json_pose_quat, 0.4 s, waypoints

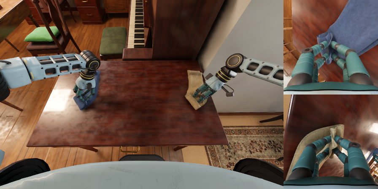R 442 -308 162, -23 44 -87, -41 76 50, 1, tips 18 -4 131, 19 13 133, -19 12 133, -19 -6 132. L 446 312 161, -29 41 -87, 50 -71 -50, 1, tips 19 5 131, 19 -12 133, -19 -10 133, -19 8 132. Base. Head 0 58. Camera 123 -1 703, 53 0 -85, 0 -100 0
{"right": {"position": [0.442, -0.308, 0.162], "rotation": [0.061, 0.237, -0.937, -0.249], "gripper": 0.001, "thumb": [0.018, -0.004, 0.131], "index": [0.019, 0.013, 0.133], "middle": [-0.019, 0.012, 0.133], "ring": [-0.019, -0.006, 0.132]}, "left": {"position": [0.446, 0.312, 0.161], "rotation": [0.247, -0.921, -0.292, 0.078], "gripper": 0.001, "thumb": [0.019, 0.005, 0.131], "index": [0.019, -0.012, 0.133], "middle": [-0.019, -0.010, 0.133], "ring": [-0.019, 0.008, 0.132]}, "base": [0.000, 0.000, 0.000], "head": [0.000, 1.013]}

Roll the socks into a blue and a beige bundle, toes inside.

{"right": {"position": [0.442, -0.308, 0.165], "gripper": 0.000, "thumb": [0.018, 0.013, 0.120], "index": [0.019, -0.021, 0.112], "middle": [-0.019, -0.021, 0.112], "ring": [-0.019, 0.022, 0.113]}, "left": {"position": [0.446, 0.312, 0.165], "gripper": 0.000, "thumb": [0.019, -0.013, 0.120], "index": [0.019, 0.021, 0.113], "middle": [-0.019, 0.022, 0.112], "ring": [-0.019, -0.021, 0.112]}}
